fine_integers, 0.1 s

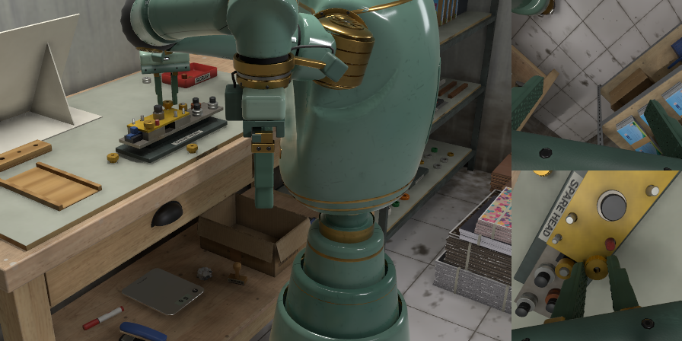R 418 -182 104, 0 0 -100, 97 22 0, 23. L 184 578 276, 0 0 -100, 0 100 0, 110. Base. Camera 181 1317 638, 2 -90 -43, -100 -1 -1
41826,-18161,10365,-19557,-24581,7,2340,18445,57778,27592,-1,-31406,10,11000,0,0,0

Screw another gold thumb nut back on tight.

41830,-18240,10422,-24920,-19118,12,1270,18435,57749,27603,-1,-31411,2,11000,-2,2,2
